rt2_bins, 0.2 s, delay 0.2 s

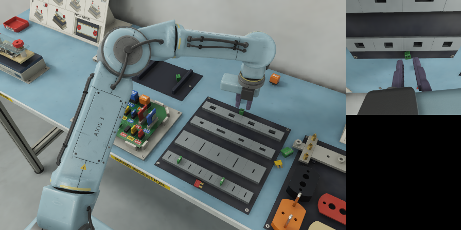R 636 -147 47, 0 0 -100, -20 98 0, 19. Camera 12 -327 703, 55 39 -74, 53 -84 -5

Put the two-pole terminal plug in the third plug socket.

0 128 129 124 128 128 128 188
